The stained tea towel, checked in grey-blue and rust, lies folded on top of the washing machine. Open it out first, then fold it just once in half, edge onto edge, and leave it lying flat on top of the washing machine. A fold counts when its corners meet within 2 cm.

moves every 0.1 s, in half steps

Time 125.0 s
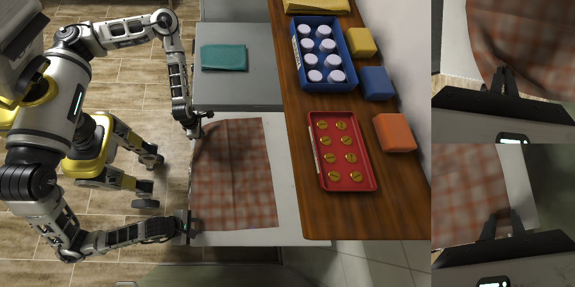C568 R487711246557582501500500400030e388682231 L488707342530595500501500400007e459618402

L503518495500500500500
R499500496 L502510499
R499494498
R499480498 L499492503
R500468500 L497480511
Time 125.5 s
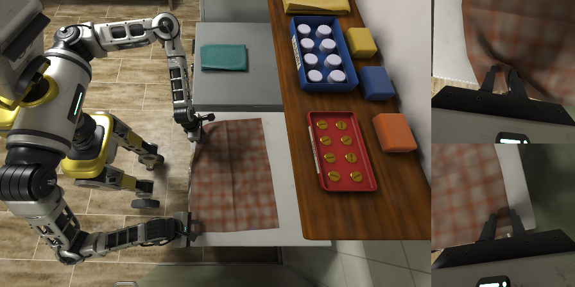C568 R487709244556583501500500400030e388682230 L488710341530596500500500400030e460620401

R502464499 L493468530
R502468499 L485462547
R500480500 L483472547
L487486538e487480531
L494496521
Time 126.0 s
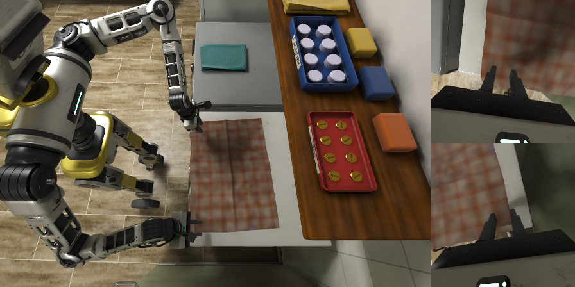C568 R488703244556583501500500400030e390681229 L485703351530595500500500400030e456613412

R500500500 L500498506
hold
hold
L500500500
L498504501
L497514505
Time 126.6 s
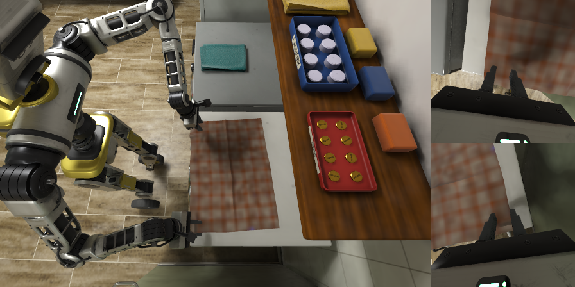C568 R488703244556583501500501400030e390681229 L485703352530595500500500400030e456613412

L497526509
L497532509
L498532507
L501526502
L500520500
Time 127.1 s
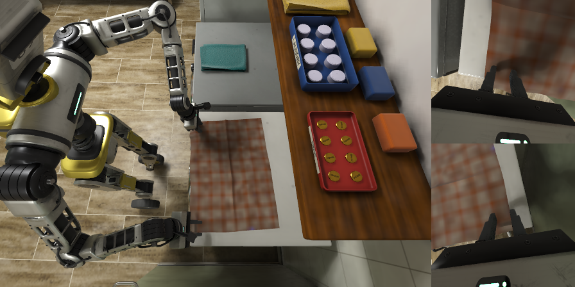C568 R488703244556583501500501400030e390681229 L484711354530596500500500400030e456617412

L500512500
R501500502 L503508501
R497502509 L513504508
R495502518 L524504518
R495502523 L531504524
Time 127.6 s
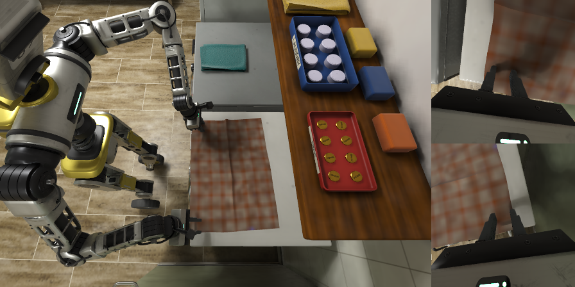C568 R487703246556583501500500400030e390681229 L487711355530595500500500400030e456618413

R493502523 L530504522
R494504521 L522502516
R495504518 L511498509
R496502514 L504488505
R496502508 L499478503
